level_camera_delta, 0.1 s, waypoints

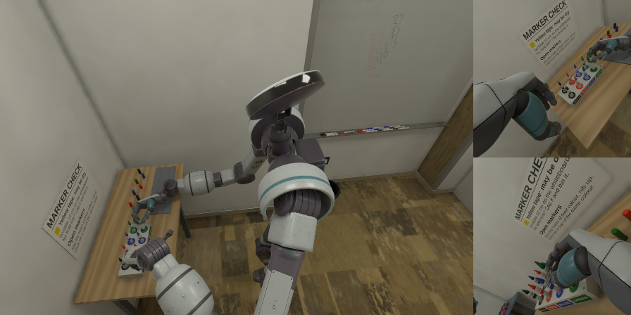R -559 1141 745, 1 2 -100, -100 2 -1, 10, tips 21 47 153, 34 77 154, 9 78 154. L -417 1011 439, 0 100 0, 96 0 -28, 40, tips 21 -28 153, 34 -88 154, 9 -88 154. Base. Camera 2056, -3 69 72, 100 5 0

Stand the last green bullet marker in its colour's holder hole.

R500512500500500500490t501509497i499495498m499495498 L500500500499500501501t500500500i500501500m500501500 B499500500
